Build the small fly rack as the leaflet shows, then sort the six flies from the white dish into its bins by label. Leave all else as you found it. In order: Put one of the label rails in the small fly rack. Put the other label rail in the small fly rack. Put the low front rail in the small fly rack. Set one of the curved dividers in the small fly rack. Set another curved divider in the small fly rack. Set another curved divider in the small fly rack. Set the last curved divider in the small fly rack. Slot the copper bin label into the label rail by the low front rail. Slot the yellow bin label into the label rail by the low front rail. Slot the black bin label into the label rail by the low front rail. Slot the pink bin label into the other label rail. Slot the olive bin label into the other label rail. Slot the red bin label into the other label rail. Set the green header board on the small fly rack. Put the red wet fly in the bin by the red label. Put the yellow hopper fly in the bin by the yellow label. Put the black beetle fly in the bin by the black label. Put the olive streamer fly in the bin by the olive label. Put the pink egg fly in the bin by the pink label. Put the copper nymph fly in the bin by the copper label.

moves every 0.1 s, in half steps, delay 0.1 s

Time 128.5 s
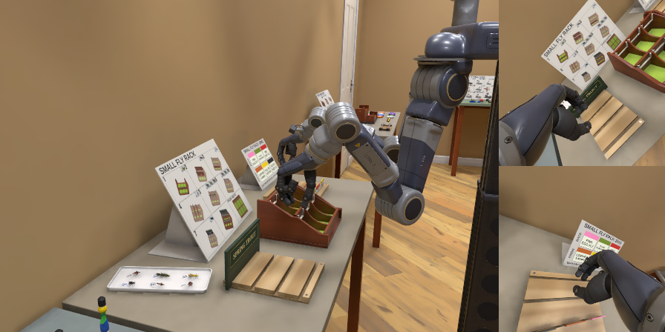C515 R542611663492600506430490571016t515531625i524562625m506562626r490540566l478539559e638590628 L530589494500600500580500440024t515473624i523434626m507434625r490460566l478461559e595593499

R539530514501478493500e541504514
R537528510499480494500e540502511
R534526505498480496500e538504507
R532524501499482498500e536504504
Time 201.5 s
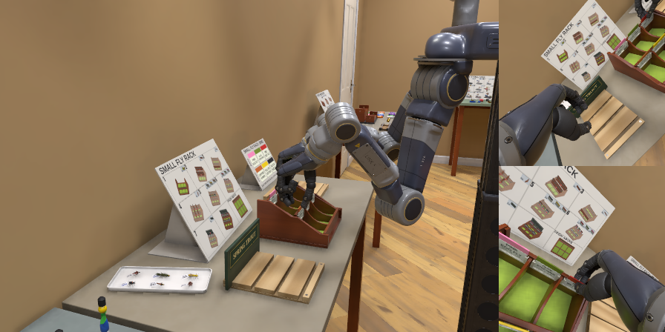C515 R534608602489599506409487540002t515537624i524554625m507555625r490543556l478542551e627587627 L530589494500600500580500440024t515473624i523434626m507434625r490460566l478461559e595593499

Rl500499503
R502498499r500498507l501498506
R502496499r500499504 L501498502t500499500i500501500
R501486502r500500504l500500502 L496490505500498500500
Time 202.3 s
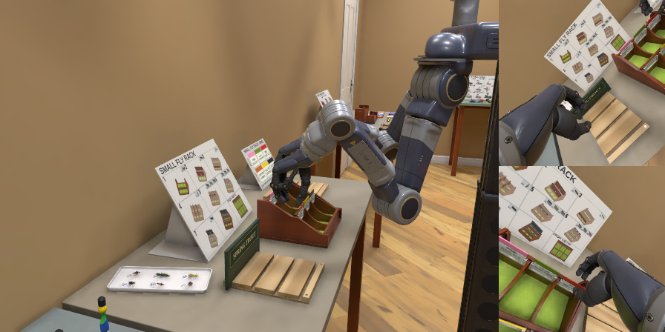C515 R535602603489599506409488539023t515528624i524566625m507565625r490541564l479539558e627586628 L525589496499600501582501443023t515472624i523435626m507434625r490460566l478461559e593592499

R578468563499490494500r500499501 L424540535501482506500
R585474568499488494500 L423546538501482506500
R584476566497488495500 L426550536503482505500
R583480567497488495500 L439554530503484505500
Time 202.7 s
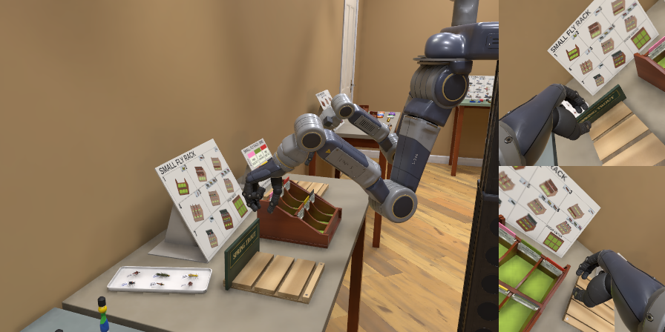C515 R550594615492600504406491532024t515527624i524566625m507566625r490540566l479539559e639590630 L507597504497600502589504454022t515472624i523435626m507434625r490460566l478461559e591592502

R583480567499488494500 L456556519500488504500
R583480567499488494500e547508487 L480548508
R582480566500488496500e538504491 L496532502
R582480566499490494500 L504516500
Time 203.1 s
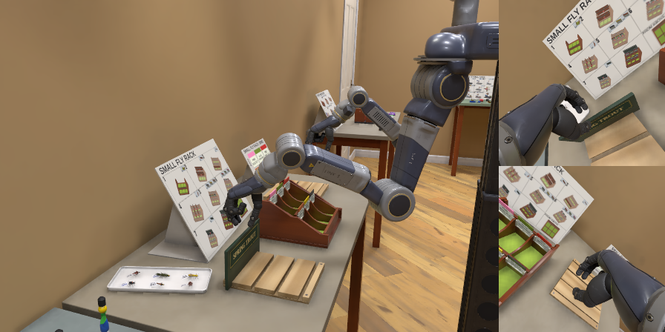C515 R568590630495600502403495524024t515527624i524566625m507566625r490540566l479539559e652593626 L497609508495600502592506462022t515472624i523435626m507434625r490460566l478461559e591592504

R582484566499490494500
R576492564499488494500
R567502555497490495500
R546510537498494496500
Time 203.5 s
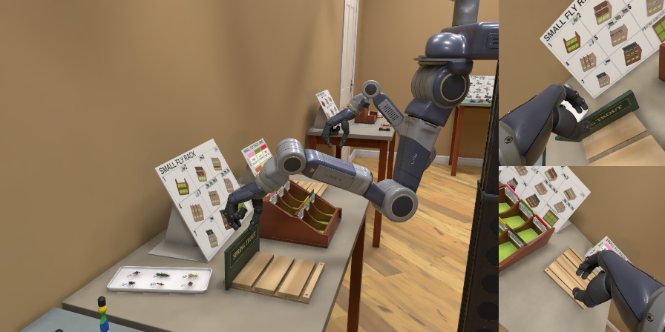C515 R586587644498600501401498515024t515527624i524566625m507566625r490540566l479539559e658594624 L497611508494600502592506462022t515472624i523435626m507434625r490460566l478461559e593593504

R526514520
R511510508501498497500
hold
R502500499500500500500
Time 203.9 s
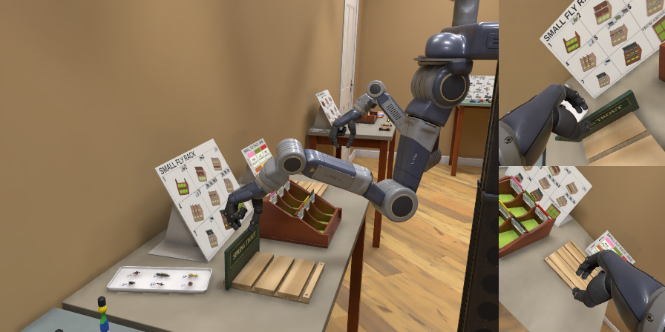C515 R592589650500600500401500512024t515527624i524566625m507566625r490540566l479539559e660595621 L497611508494600502592506462022t515472624i523435626m507434625r490460566l478461559e593593504

hold
hold
L502504499
L499512498
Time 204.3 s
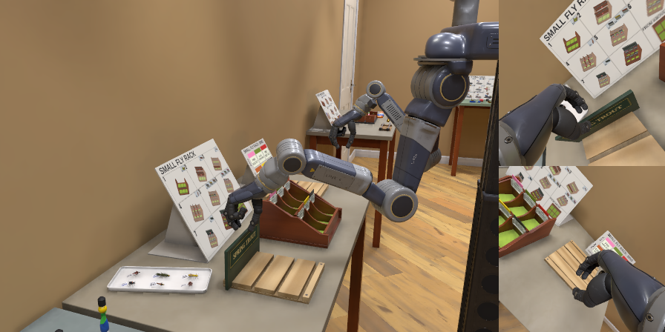C515 R592589650500600500401500512024t515527624i524566625m507566625r490540566l479539559e660595621 L497611508494600502592506462022t515472624i523435626m507434625r490460566l478461559e593593504

L499522498501498502500
L500528500
L500524500
L500514500500500500500t500496500i500505500m500505500
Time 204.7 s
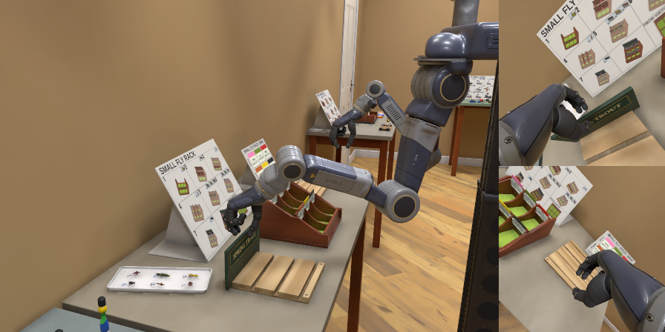C515 R592589650500600500401500512024t515527624i524566625m507566625r490540566l479539559e660595621 L497616508494600503593507463022t515472624i523435626m507434625r490460566l478461559e595593504

L502508499t500495500i500506500
L503506501t500495500i500506500m500506500
L502502499t500495500i500506500m500506500
Lt500496500i500506500m500506500
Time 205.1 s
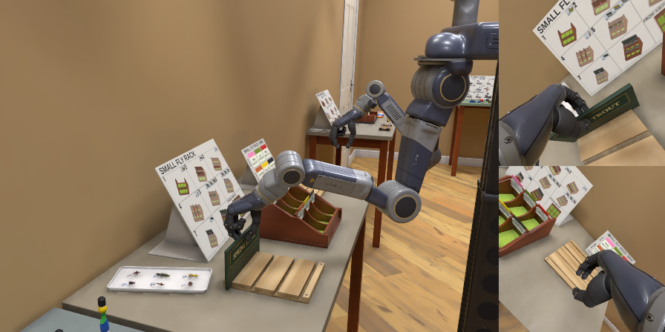C515 R592589650500600500401500512024t515527624i524566625m507566625r490540566l479539559e660595621 L497618508494600503593507463013t515467624i523440626m507439626r490460566l478461559e595594504

L502498499t500495500i500506500m500506500
Lt500499500m500506500
Lt500495499i500503499m500502499
Lt501487496i499506497m499504497r500500498l501500498
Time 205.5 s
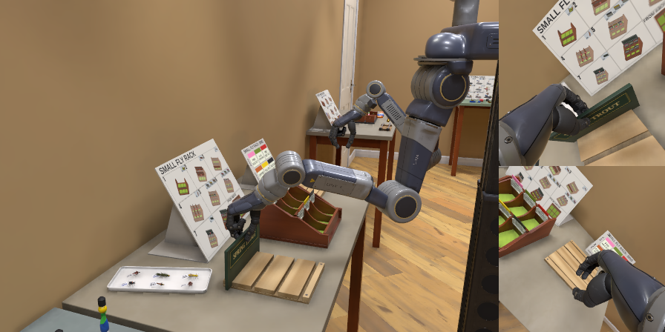C515 R592589650500600500401500512024t515527624i524566625m507566625r490540566l479539559e660595621 L497618508494600502593507463005t515465625i524445626m507445626r490460566l478461559e595593504

L502498499t502479492i498509496m499507495r500500497
L503488501t502478491i497510496m499509495l501500497
L501472502i497512496m499510495r500500497
L501450502r500500497l501500498
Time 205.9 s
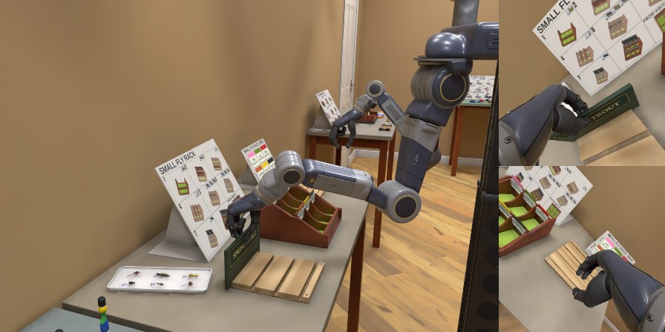C515 R592589650500600500401500512024t515527624i524566625m507566625r490540566l479539559e660595621 L497617508494600503593507463003t515463624i524445626m507445625r490460563l479461557e594593504

L500428500r500500497l500500498
L500408500i497511495r500500497l500500498
L503396501
L509396513501500502500t503479492r500499497l500499498
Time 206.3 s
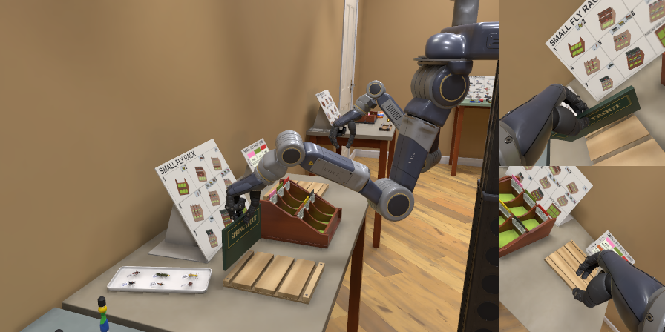C515 R592589650500600500401500512024t515527624i524566625m507566625r490540566l479539559e660595621 L496600509493600502593507463003t514463624i524447626m506445625r491460560l479461554e586590503

L517404532502500504500
L528422558503500505500
L539442579505500509500r499499499l500499498
L545464591507500510500
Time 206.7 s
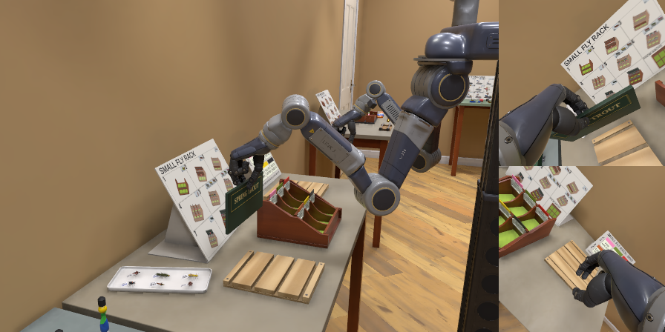C515 R592589650500600500401500512024t515527624i524566625m507566625r490540566l479539559e660595621 L499582516490599504592510463003t515463624i524446626m506445625r491459558l479460553e582588504

L545478594506500511500
L544490597506500511500r500499499l500499500
L542498598506500512500
L541500596506500512500
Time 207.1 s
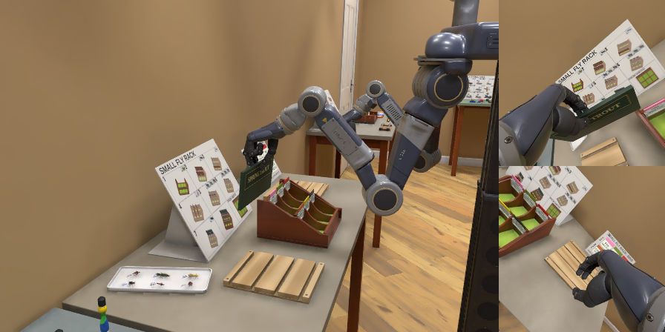C515 R592589650500600500401500512024t515527624i524566625m507566625r490540566l479539559e660595621 L509577537482598508591519464003t514463624i524446626m506445625r490458557l478459551e588591509

L543500595506500511500
L546498598506500512500
L549498598506500512500
L548500597506500512500
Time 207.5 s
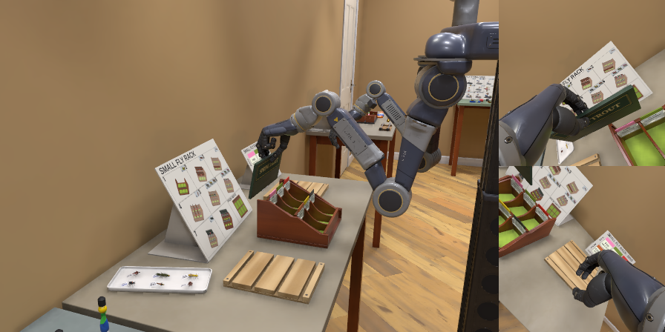C515 R592589650500600500401500512024t515527624i524566625m507566625r490540566l479539559e660595621 L519577562472595513589530466003t514463624i524446626m506445625r490458556l478458551e597594513

L544504592506502511500
L538514582506502508500
L530522566506500508500
L519528537
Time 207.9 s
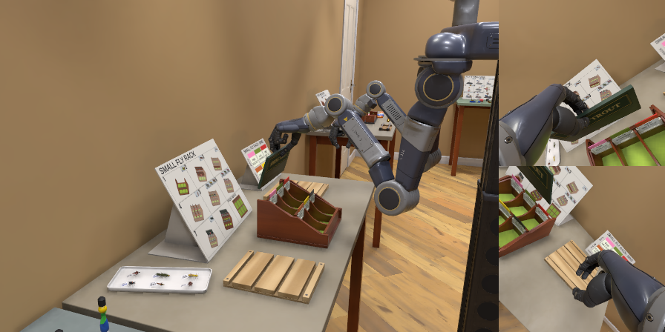C515 R592589650500600500401500512024t515527624i524566625m507566625r490540566l479539559e660595621 L526579580466593516586538466003t514463624i524446626m506445625r490458556l478458551e599594515

L508528511
L501518497
L500504496
hold
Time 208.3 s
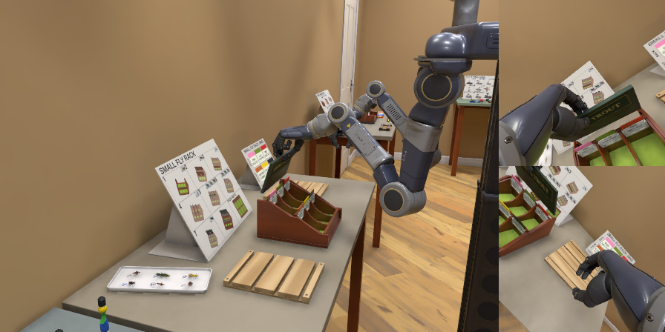C515 R592589650500600500401500512024t515527624i524566625m507566625r490540566l479539559e660595621 L529584585464592518586540467003t514463624i524446626m506445625r490458556l478458551e602595513

hold
hold
L503498496
L502498495
hold
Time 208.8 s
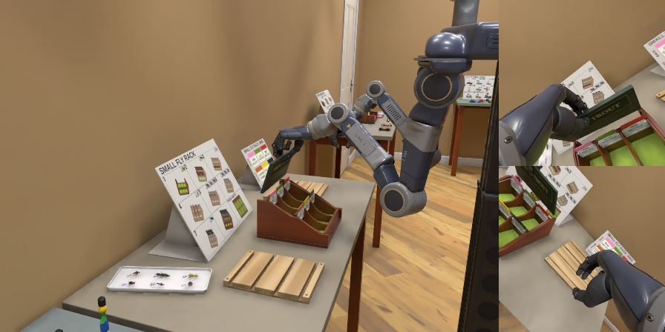C515 R592589650500600500401500512024t515527624i524566625m507566625r490540566l479539559e660595621 L529584585464592518586540467003t514463624i524446626m506445625r490458556l478458551e603595513

hold
hold
L503502496504498503500
L504510491509494504500t504479492i497512495r500499499
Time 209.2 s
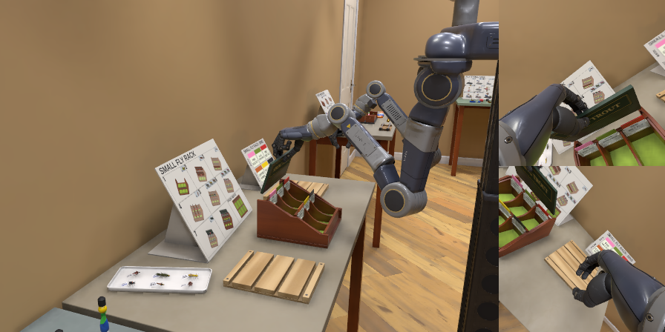C515 R592589650500600500401500512024t515527624i524566625m507566625r490540566l479539559e660595621 L528584584464592518586540467003t514463624i524446626m506445625r490458556l478458551e603595513

L504514491509494504500
L503514494
L503514496
L504510498500498500500
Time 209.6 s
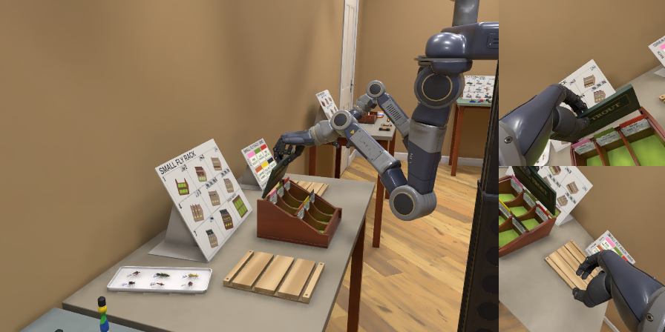C515 R592589650500600500401500512024t515527624i524566625m507566625r490540566l479539559e660595621 L529588583461590521586543472003t515463624i523446626m506445625r490457556l478458551e608596510

L504506498500496500500
L503504496
hold
L500502496
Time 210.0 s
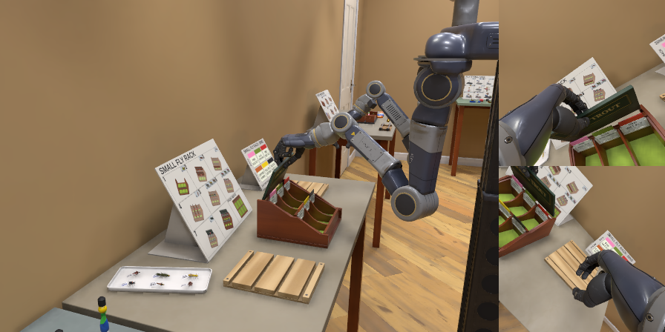C515 R592589650500600500401500512024t515527624i524566625m507566625r490540566l479539559e660595621 L529589583461590520586543473003t515463624i523446626m506445625r490457556l478458551e609596510

L500502496498502501500
L502504499495502503500
L503504501494502501500
L501502502494502497500
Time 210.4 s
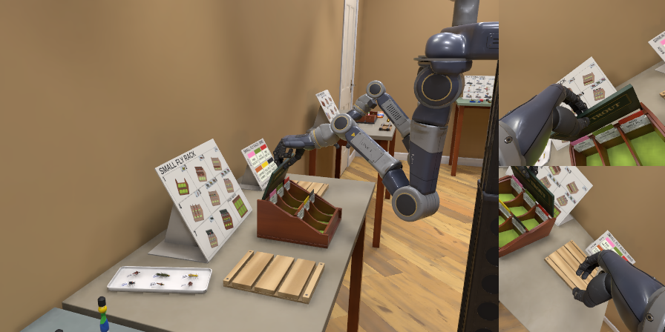C515 R592589650500600500401500512024t515527624i524566625m507566625r490540566l479539559e660595621 L529590583460590518585543471003t515463624i523446626m506445625r490457556l478458551e609596509

L493500504492502489500
L482498509489502479500
L476498510489500474500
L476500510489498474500
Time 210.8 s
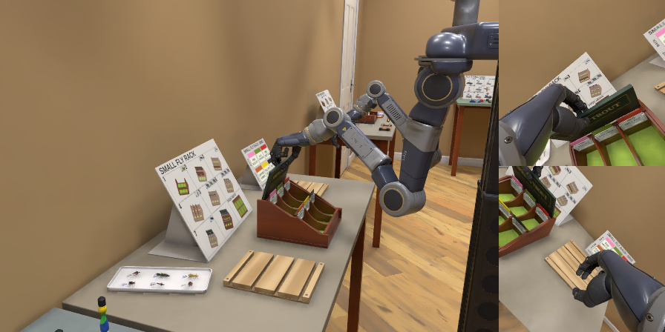C515 R592589650500600500401500512024t515527624i524566625m507566625r490540566l479539559e660595621 L527590585471595512589531467003t515463624i523446626m506445625r490457556l478458551e602595514

L483500507492498480500
L494500501
L501498497
hold
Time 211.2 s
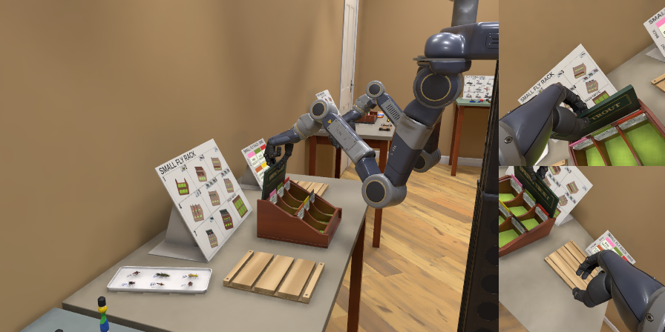C515 R592589650500600500401500512024t515527624i524566625m507566625r490540566l479539559e660595621 L524591586483598507593519467003t515463624i523446626m506445625r490457556l478458551e592592520

hold
L496502502497500495500
L493506504497500490500
L488510504496500488500
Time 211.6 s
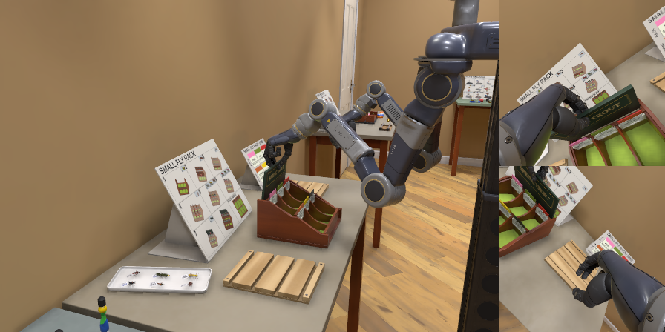C515 R592589650500600500401500512024t515527624i524566625m507566625r490540566l479539559e660595621 L523592587486599506593515467003t515463624i523446626m506445625r490457556l478458551e590591521

L490514503494500489500
L496514502496500493500
L502512499t503484495i498509497m500507497
Lt501495499i499503499m500503499
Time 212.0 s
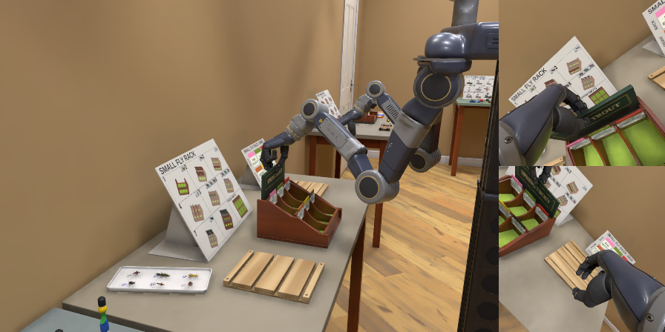C515 R592589650500600500401500512024t515527624i524566625m507566625r490540566l479539559e660595621 L522595587492600503594509466003t515463624i523446626m506445625r490457556l478458551e588590523

Lt500501500i500499500m500499500
Lt500502500i500498500m499498500
L501500497t500503500i500497500m500497500
Lt500504500i500496500m500496500
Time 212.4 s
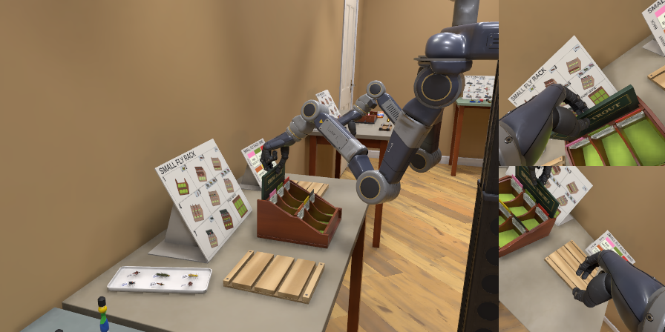C515 R592589650500600500401500512024t515527624i524566625m507566625r490540566l479539559e660595621 L522595587492600503594509466007t515466625i523444626m506443626r490457556l478458551e588590523

Lt500508500i500489500m500491500r500502504l501502503
Lt500505500l500501503
Li500494500r500502507l501502505
Ll500501503
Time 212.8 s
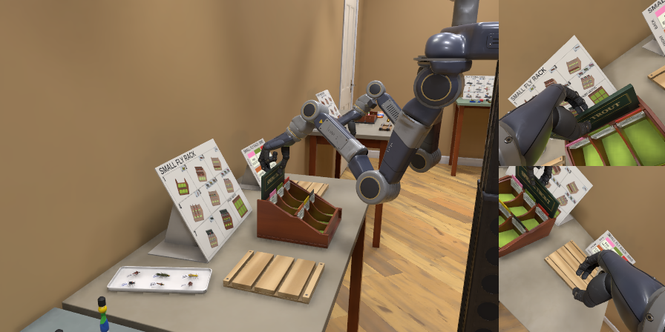C515 R592589650500600500401500512024t515527624i524566625m507566625r490540566l479539559e660595621 L522595587492600503594509466023t514472625i523434626m506435626r490459559l478459554e588590523

L502494499r500500504
L501482497r500500502l500500502
L503468492r500500502
L506454477r500500502
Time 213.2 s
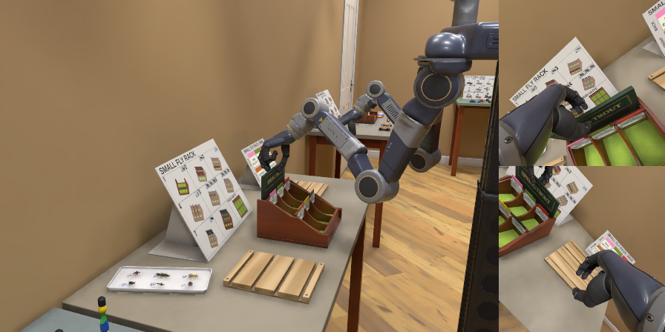C515 R592589650500600500401500512024t515527624i524566625m507566625r490540566l479539559e660595621 L522593587492600503594509466024t515473625i523434626m506434626r490460564l478460557e588589523

L510452454l500500502
L516466426499502498500
L520484404498502496500
L519492393498502496500
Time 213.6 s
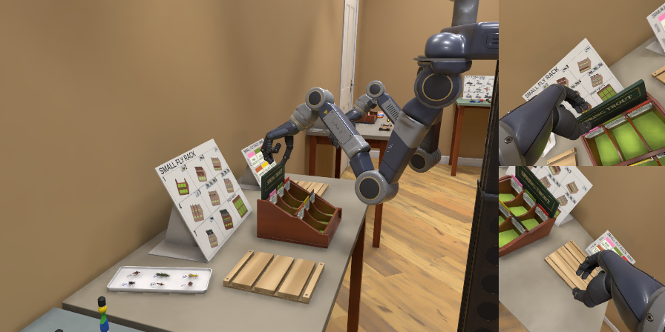C515 R592589650500600500401500512024t515527624i524566625m507566625r490540566l479539559e660595621 L525584572492600503593508465024t515473625i523434626m506434626r490459566l478460559e589591519

L516492392498502496500
L520492395
L522494396498500496500
L522494396498500496500
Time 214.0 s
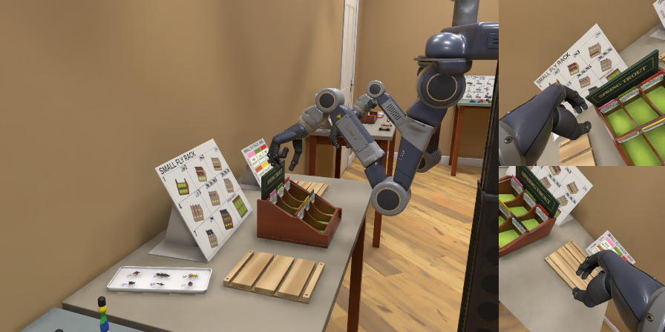C515 R592589650500600500401500512024t515527624i524566625m507566625r490540566l479539559e660595621 L528583552494600503593507464024t515473625i523434626m506434626r490459566l478460559e595593514

L521492394498502496500
L522492391498502496500
L522494391498502496500
L522498396498502496500
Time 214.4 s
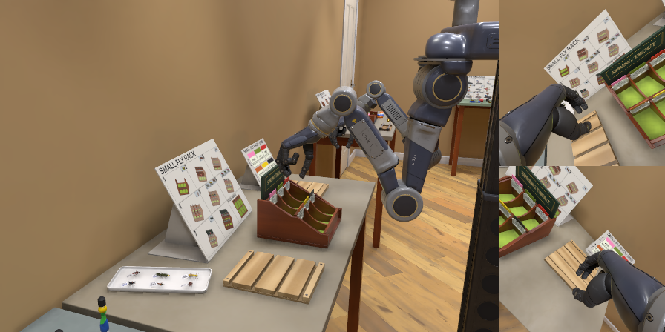C515 R592589650500600500401500512024t515527624i524566625m507566625r490540566l479539559e660595621 L534581525497600502593504463024t515473625i523434626m506434626r490459566l478460559e600595508

L521498397498502496500
L521500397
L520502404498500496500
L516504419498500496500e494496471
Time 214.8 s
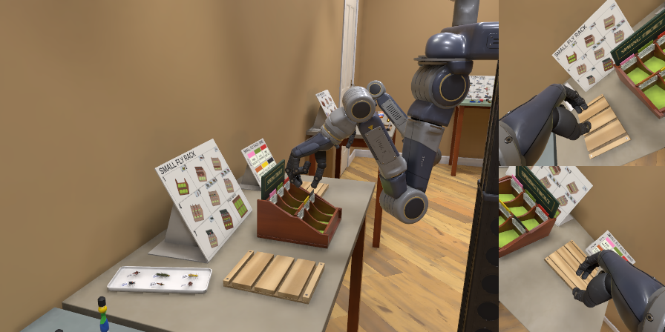C515 R592589650500600500401500512024t515527624i524566625m507566625r490540566l479539559e660595621 L538582505498600501593502462024t515473625i523434626m506434626r490459566l478460559e600595506

L514506432498502496500e505498454
L512510449e513500464
L507516467
L505514484
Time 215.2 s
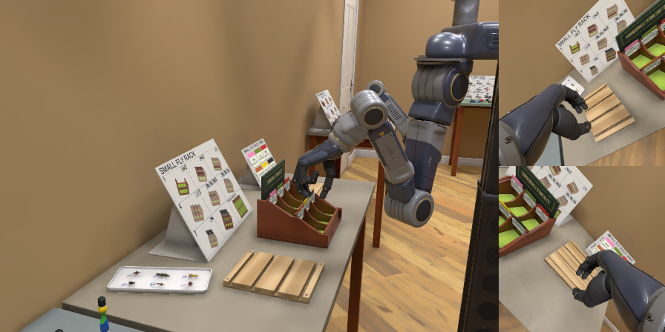C515 R592589650500600500401500512024t515527624i524566625m507566625r490540566l479539559e660594621 L540584492500600500592500461024t515473625i523434626m506434626r490459566l478460559e601594499

hold
L502500499
hold
hold
Lt500502500i500497500m500501499
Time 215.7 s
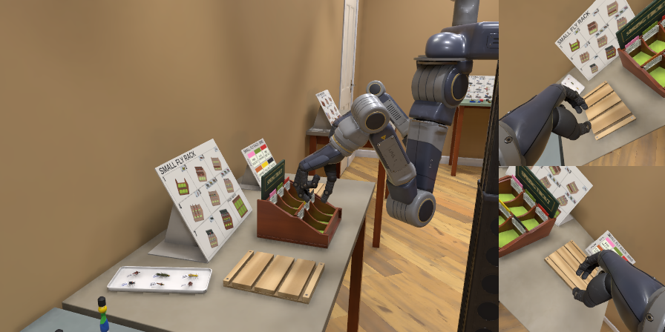C515 R592589650500600500401500512024t515527624i524566625m507566625r490540566l479539559e660594621 L540585491500600500592500461024t515473625i523434626m506434626r490459566l478460559e602595499

Lt500511502i499487502m499510492
Lt500525501i497473501m499521474
Lt500533499i495469499m500520459
Lt501529497i495474496m501509464
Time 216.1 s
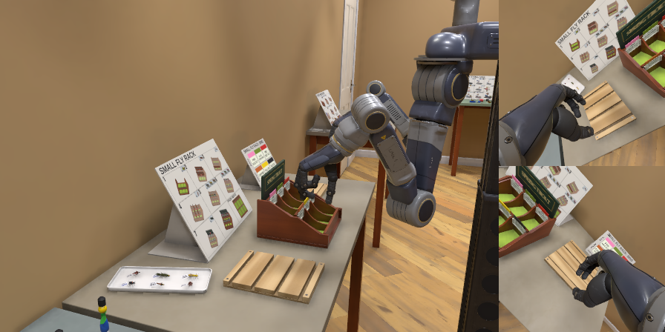C515 R592589650500600500401500512024t515527624i524566625m507566625r490540566l479539559e660594621 L540585491500600500592500461042t514489627i522414628m505451607r490459566l478460559e602595499

Li495487496m501502476
hold
hold
Li499499500m500500498
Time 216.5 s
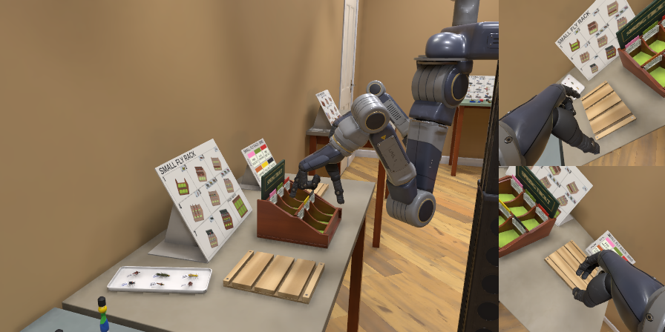C515 R592589650500600500401500512024t515527624i524566625m507566625r490540566l479539559e660594621 L540585491500600500592500461071t515512623i516395624m506457575r490459566l478460559e602595499

hold
B500503499
B501510497
B503521493
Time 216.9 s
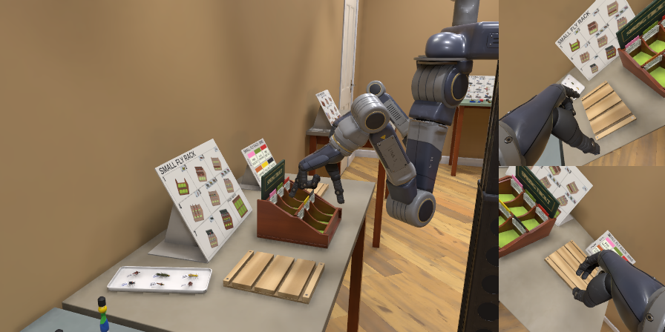C515 R592589649500600500401500512024t515527624i524566625m507566625r490540566l479539559e660594619 L540585490500600500592500461072t516512623i515394624m506457574r490459566l478460559e601595498

B504532490
B505542487
B507550484
B508556482
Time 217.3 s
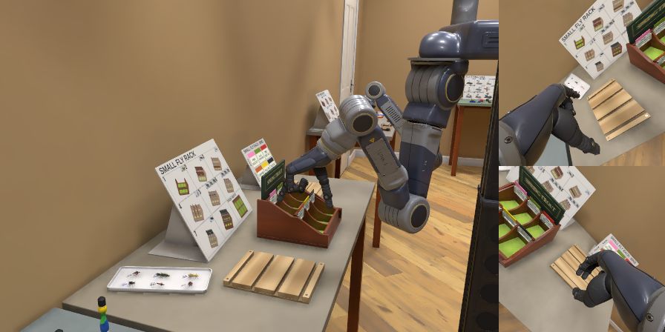C515 R588589638500600500401500515024t515527624i524566625m507566625r490540566l479539559e655594609 L530585481500600500591500458072t516512623i515394624m506457574r490459566l478460559e594595489

B508559481
B508560481
B508560481
B508558481
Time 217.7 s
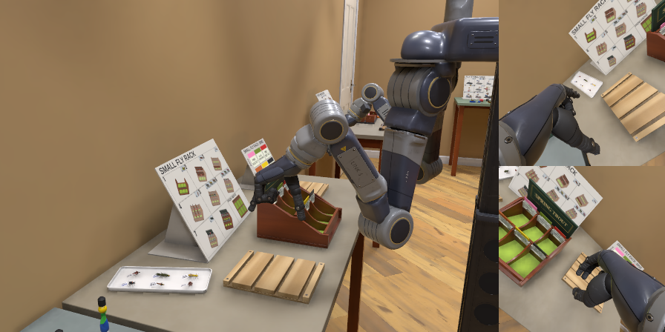C515 R578589616500600500402500522024t515527624i524566625m507566625r490540566l479539559e643594581 L510585463500600500588500452072t516512623i515394624m506457574r490459566l478460559e572595466

B507553483
B506547485
B505538488
B504528491
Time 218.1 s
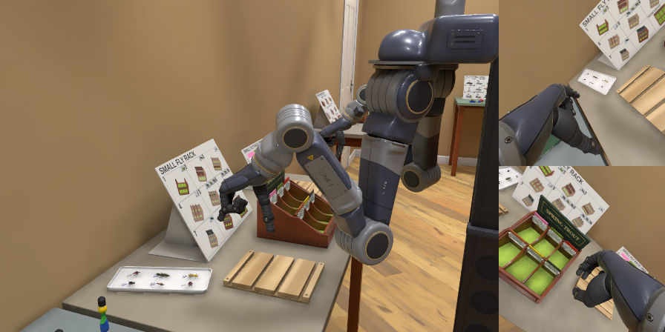C515 R570589601500600501404500526024t515527624i524566625m507566625r490540566l479539559e633594563 L495585451500600501585500448072t516512623i515394624m506457574r490459566l478460559e558595452

B502518494
hold
hold
hold
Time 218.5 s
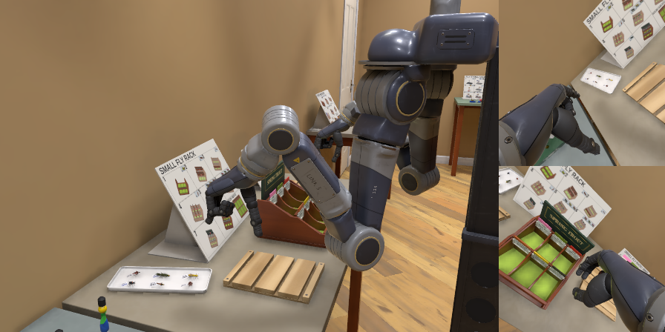C515 R568589598500600501404500528024t515527624i524566625m507566625r490540566l479539559e631594559 L492585449500600500585500447072t516512623i515394624m506457574r490459566l478460559e554595449

hold
hold
hold
hold
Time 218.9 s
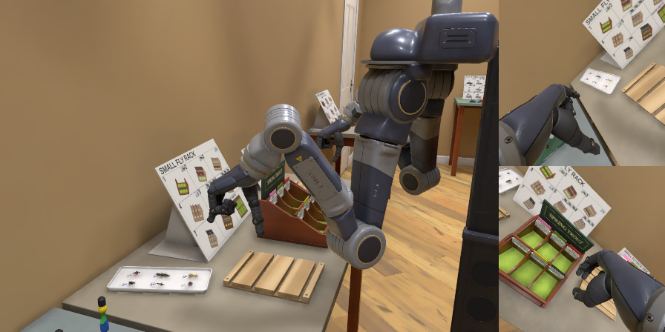C515 R569589599500600500404500527024t515527624i524566625m507566625r490540566l479539559e631594559 L492585450500600500585500447072t516512623i515394624m506457574r490459566l478460559e555595449

hold
hold
hold
R502500499 L502500499
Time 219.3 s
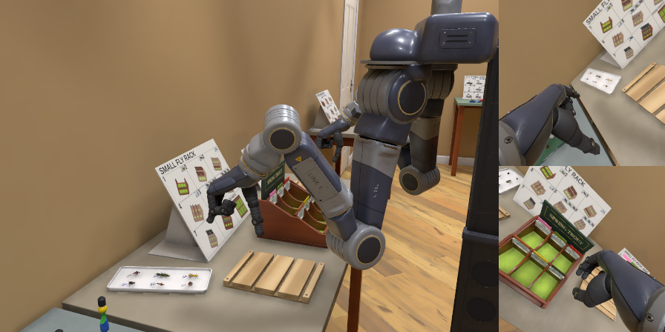C515 R569589599500600500404500527024t515527624i524566625m507566625r490540566l479539559e631594559 L492585450500600500585500447072t516512623i515394624m506457574r490459566l478460559e555595449

R502508499e500510500 L502510499e500510500
R502524499e501526502 L502526499e500526500
R502540499e500538497 L502540499e501538502
R502550499e499544488 L502548499e507542502
